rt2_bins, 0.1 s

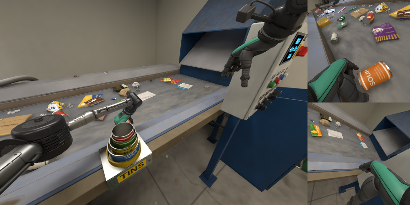R 536 -263 390, 0 0 -100, 100 0 0, 96, tips 15 -12 123, 21 106 124, 4 106 125, -13 107 122, -28 104 102. L 633 223 56, 30 -5 -95, 36 -92 16, 54, tips 15 1 124, 15 -93 127, 6 -44 74, -10 -40 66, -21 -39 60. Base. Camera 144 6 503, 87 6 -50, 6 -100 -1

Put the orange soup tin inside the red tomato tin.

0 128 128 128 128 128 128 0 128 128 128 128 128 128 128 128 128 128 128 128 128 128 128 128 128 124 128 128 128 109 128 128 128 128 128 128 128 128 128 128 128 128 128 128 128 128 128 128
